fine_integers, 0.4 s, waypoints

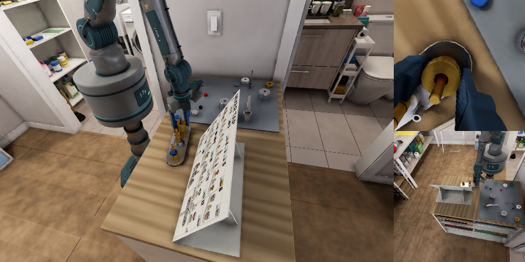R 446 -170 48, -1 0 -100, 75 66 0, 43. Base. Camera 694 -760 615, -23 68 -70, 97 25 -8
44587,-16991,4750,-12846,-28586,26,4267,0,0,0

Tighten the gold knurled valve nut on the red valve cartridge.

45096,-17515,4715,-17161,-26288,90,3862,0,6,3
